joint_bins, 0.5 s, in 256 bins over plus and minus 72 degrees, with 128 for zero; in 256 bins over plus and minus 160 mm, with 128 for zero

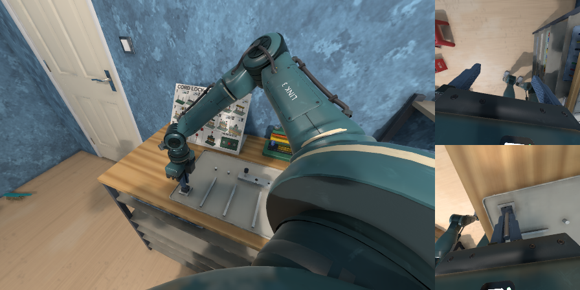R joints -66 147 35 101 107 -47 25, 459 -222 881, 1 1 -100, 44 -90 0, 10. L joints 98 75 -79 129 94 -99 63, 365 301 1076, 17 3 -98, 17 -99 0, 110. Torso joints 416. Base. Head -42 38. Camera 93 -58 1357, 58 -53 -62, -67 -74 0

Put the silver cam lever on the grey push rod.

132 126 129 130 130 124 127 0 128 128 128 128 128 128 128 254 128 128 128 128 128 128
